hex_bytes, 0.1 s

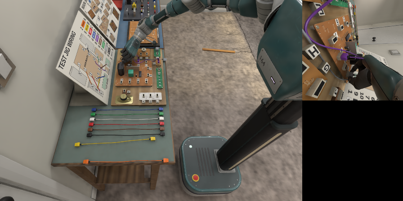R -150 728 791, -70 70 -9, 1 -12 -99, 2, tips 15 35 123, 16 60 126, 7 45 63, -10 42 56, -22 42 51. Base. Camera 1550, 1 82 57, 100 -1 0

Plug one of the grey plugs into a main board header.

7F68017F8800800800FEB800800800800800800800800800800800800800800800800800800
